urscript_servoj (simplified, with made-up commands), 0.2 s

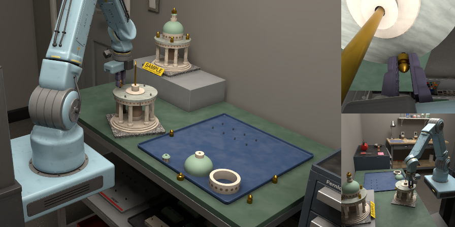R joints -33 28 -2 114 -9 44 93, 448 237 161, 0 1 -100, -97 -26 0, 14. Torso joints 530. Camera -429 -1001 729, 61 67 -42, 75 -66 5
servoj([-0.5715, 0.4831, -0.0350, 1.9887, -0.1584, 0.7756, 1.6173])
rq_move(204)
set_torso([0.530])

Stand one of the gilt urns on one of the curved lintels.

servoj([-0.5711, 0.4940, -0.0347, 1.9933, -0.1516, 0.7580, 1.6212])
rq_move(255)
